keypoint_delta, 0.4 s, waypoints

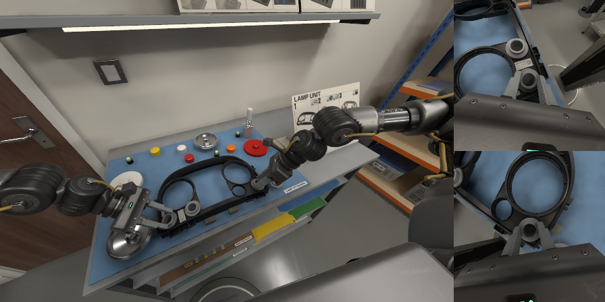R 119 458 329, -53 85 3, 33 18 93, 34. L -185 457 194, 75 66 2, -8 12 -99, 35. Base. Head -14 43. Camera 520, 0 68 73, 100 0 0

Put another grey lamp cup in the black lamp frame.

R500500500496498491504502511 L499500500500502490502499510 B500500500 E500499
